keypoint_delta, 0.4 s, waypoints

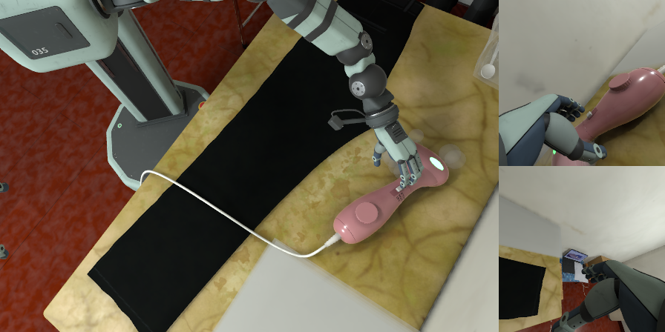R -423 475 105, 0 100 0, 18 0 -98, 81, tips 13 -10 103, 18 89 104, 3 90 105, -11 90 102. L 200 779 250, 5 93 -37, -58 33 75, 63, tips 13 -1 104, 17 -76 105, 3 -77 105, -11 -77 102. Camera 856, -12 93 33, 99 13 0

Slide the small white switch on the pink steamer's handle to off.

R499500500500500500500500500 L500502500496501505498498495t500500500i500500500m500500500r500500500
